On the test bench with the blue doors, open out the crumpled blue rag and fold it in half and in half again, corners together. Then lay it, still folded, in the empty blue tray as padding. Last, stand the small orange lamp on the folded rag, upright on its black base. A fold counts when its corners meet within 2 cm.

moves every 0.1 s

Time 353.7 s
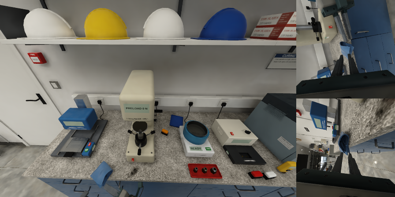C534 R437694299414532540528595486020e567664227 L418679288519550585489587451019e340593232

hold
L500498499
hold
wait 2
L504500512492502503500
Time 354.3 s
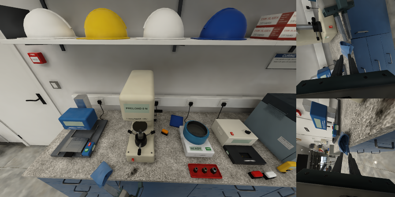C534 R437694299414532540528595486020e567664227 L418678287519550585490587451019e339592232

L507500525484503505500
L511499534478504506500
L513499535477505506500
L513498533477505506500
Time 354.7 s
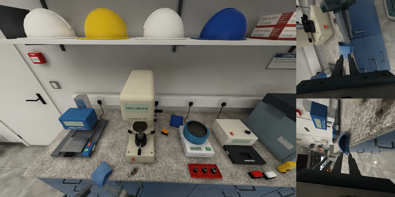C534 R437694299414532540528595486020e567664227 L419679295518564575484577439019e338588238

L512499531478505506500
L511501529477505506500
L511504527477505506500
L511506526476505507500
